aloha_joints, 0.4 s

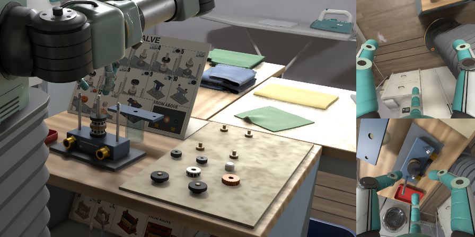R joints 103 31 -103 97 -110 100 56, 513 -143 1050, 0 0 -100, -92 38 0, 58, tips 0 -37 147, 32 18 147, -32 18 147. L joints 113 59 -83 125 -113 131 -68, 360 276 1176, 0 0 -100, 0 -100 0, 142, tips 0 82 147, 71 -41 147, -71 -41 147. Torso joints 424. Base. Camera -762 -519 1429, 94 12 -33, 15 -99 7
[1.966, 1.032, -1.456, 2.178, -1.970, 2.288, -1.191, 1.00, 0.000, 0.082, 0.147, 0.071, -0.041, 0.147, -0.071, -0.041, 0.147, 1.801, 0.542, -1.791, 1.695, -1.928, 1.746, 0.974, 0.41, 0.000, -0.037, 0.147, 0.032, 0.018, 0.147, -0.032, 0.018, 0.147, 0.424, 0.000, 0.000, 0.000]

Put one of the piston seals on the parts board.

[1.965, 1.033, -1.456, 2.178, -1.970, 2.287, -1.192, 1.00, 0.000, 0.082, 0.147, 0.071, -0.041, 0.147, -0.071, -0.041, 0.147, 1.724, 0.524, -1.800, 1.688, -1.971, 1.684, 1.020, 0.41, 0.000, -0.037, 0.147, 0.032, 0.018, 0.146, -0.032, 0.018, 0.147, 0.424, 0.000, 0.000, 0.000]
